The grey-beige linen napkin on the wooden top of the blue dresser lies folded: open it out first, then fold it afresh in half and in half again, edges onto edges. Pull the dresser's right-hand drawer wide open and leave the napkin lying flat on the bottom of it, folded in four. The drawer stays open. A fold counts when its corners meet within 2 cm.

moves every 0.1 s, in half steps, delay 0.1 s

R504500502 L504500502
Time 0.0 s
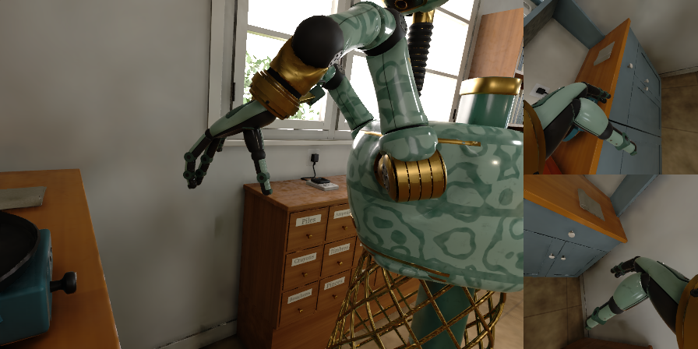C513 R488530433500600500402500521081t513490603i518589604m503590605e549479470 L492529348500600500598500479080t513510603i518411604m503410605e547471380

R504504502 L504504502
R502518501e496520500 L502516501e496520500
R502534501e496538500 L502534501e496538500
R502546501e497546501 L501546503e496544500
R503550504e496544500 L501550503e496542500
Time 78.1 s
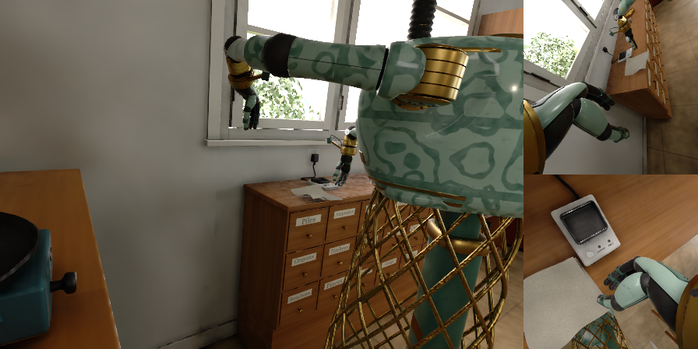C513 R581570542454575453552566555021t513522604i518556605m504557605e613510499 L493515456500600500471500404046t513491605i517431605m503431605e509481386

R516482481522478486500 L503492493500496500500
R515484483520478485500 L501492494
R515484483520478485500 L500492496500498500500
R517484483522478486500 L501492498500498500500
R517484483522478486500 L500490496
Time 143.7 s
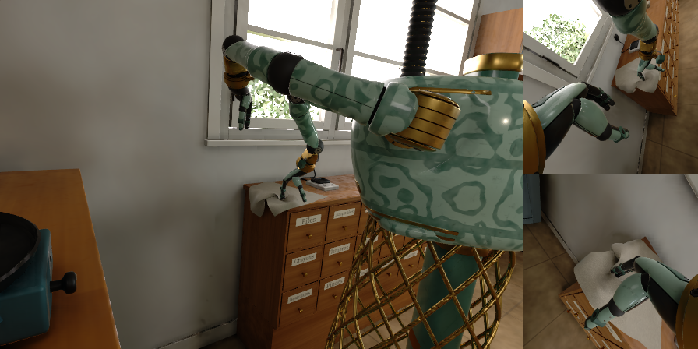C513 R533579501514598486431520570081t513489603i518588605m503590605e527490465 L489516454500600499488499401046t513491605i517431605m503431605e512488388

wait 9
Rm501499500
R501494498500500500500
R502460501500498500500
R502422505502496501500
R498416528503496504500m499501500
R492426554506494507500e538438527
R487440576507492508500e535460538
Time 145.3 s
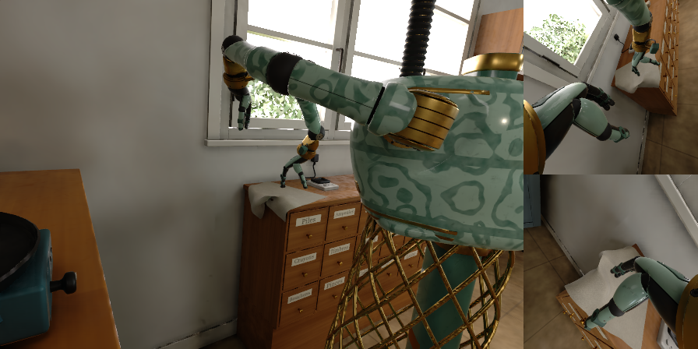C513 R533566504513598487429518568081t513489603i518588605m504589605e532476466 L489516454500600500488500401046t513491605i517431605m503431605e512488388

R483452585506494505500e532476546
R478460589506494505500e525490549
R473466587507492508500e518506551
R468472587507492508500
R466476586507494508500
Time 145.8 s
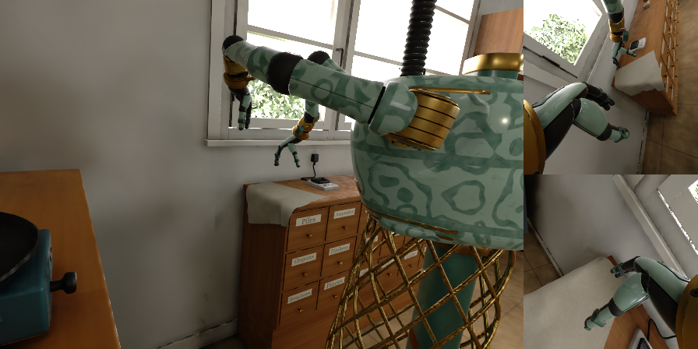C513 R527553528507599493424510564081t513489603i518588605m503590605e541470478 L489516455500600499488499401046t513491605i517431605m503431605e512488388

R466484581507494508500
R466490572507494508500
R477496544
R492500512
hold
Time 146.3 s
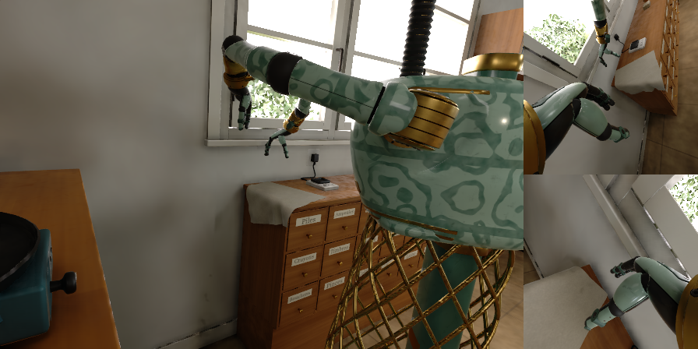C513 R518549549503600498420503560081t513489603i518588605m503590605e543479490 L489516455500600499488499401046t513491605i517431605m503431605e512488388

hold
hold
hold
hold
hold
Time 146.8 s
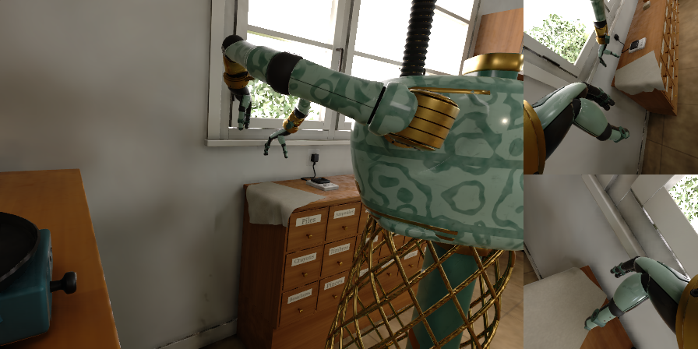C513 R518549549502600498420503560081t513489603i518588605m503590605e543479490 L489516454500600500488500401046t513491605i517431605m503431605e512488388

hold
hold
hold
hold
R502500496
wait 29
R532520502502502501500
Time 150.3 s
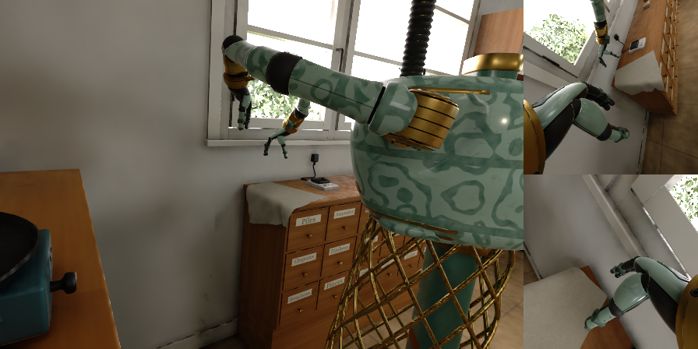C513 R518549549502600498420503560081t513489603i518588605m503590605e543479490 L489516455500600499488499401046t513491605i517431605m503431605e512488388

R561544506502504501500
R565558508500504500500
R555564506500504500500
R537572502502504501500
R516576499502504501500
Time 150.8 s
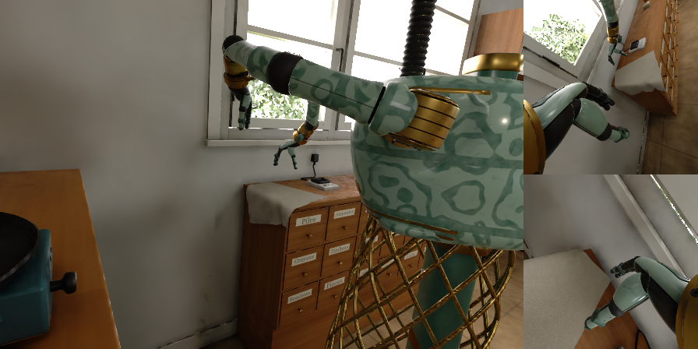C513 R530561551501600499422502562081t513489603i518588605m503590605e548483497 L489516455500600499488499401046t513491605i517431605m503431605e512488388

R506574496
R504564497
R504544497
R503526495
R503510495500500500500
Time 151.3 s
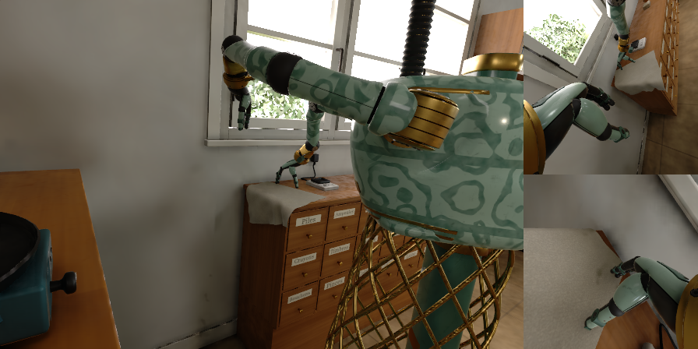C513 R532580552501600499423501564081t513489603i518588605m503590605e549496503 L489516455500600499488499401046t513491605i517431605m503431605e512488388

hold
R502500496
Rm500499500
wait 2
R502502496
Rm501499501
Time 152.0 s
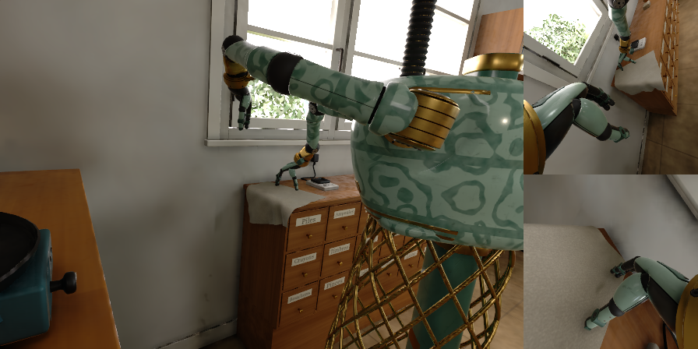C513 R532582552501600499423501564081t513489603i518588605m503590605e549497503 L489516454500600499488499401046t513491605i517431605m503431605e512488388

hold
R502504496
R510504498498504499500
R524504500498508499500
R531504504499512497500
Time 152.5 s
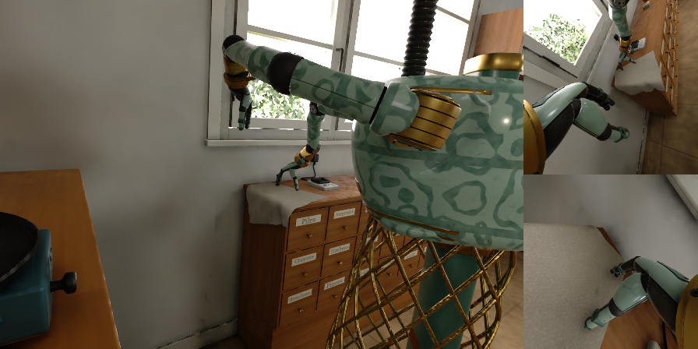C513 R533582552501600500424501565081t513489603i518588605m505591605e550498503 L489516454500600500488500401046t513491605i517431605m503431605e512488388

R533504504499512497500m499497501
R535504505498512499500m498496501
R536504504498512499500m498495501
R534504503499514497500m497495501
R532504502497514496500m498494501
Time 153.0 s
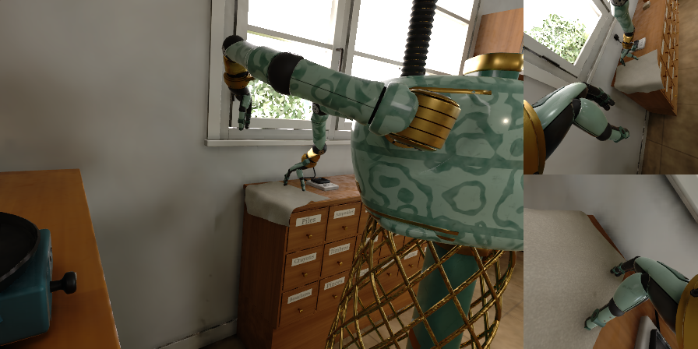C513 R541582554500600500432500573081t513489603i518588605m505592605e552497505 L489516454500600499488499401046t513491605i517431605m503431605e512488388

R532504502496512498500
R534504503498512499500m498494501
R535504505499514497500
R533504504497514496500m498495502
R534504503496514498500
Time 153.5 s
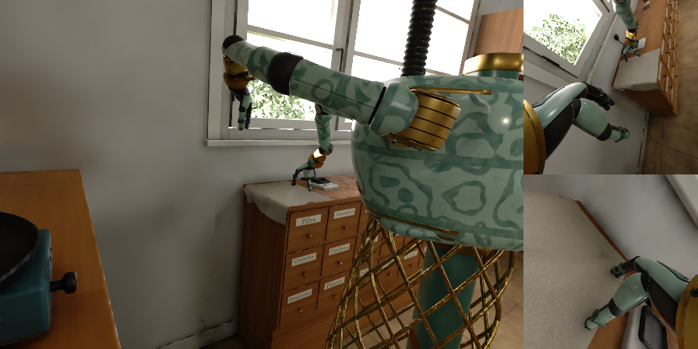C513 R549582556500600500441500581081t513489603i518588605m503589605e555497506 L489516454500600500488500401046t513491605i517431605m503431605e512488388

R534504503498512499500
R524506500498508499500
Rm499496501
R508506497497504496500
hold
